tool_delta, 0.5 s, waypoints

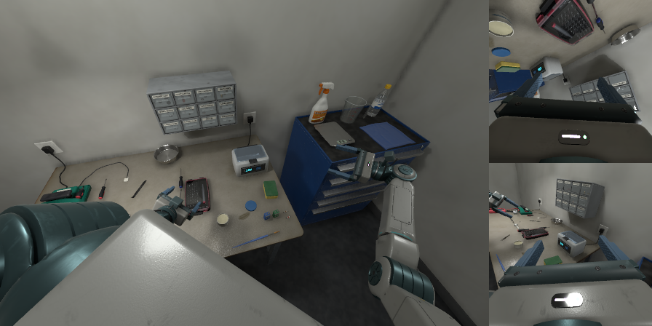R 357 508 484, -87 8 49, 46 -25 85, 110. L -234 610 373, 14 52 84, -85 -37 37, 110. Camera 817, 0 74 67, 100 0 0

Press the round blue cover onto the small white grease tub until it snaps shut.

R445486505500500500500 L544479531500500500500
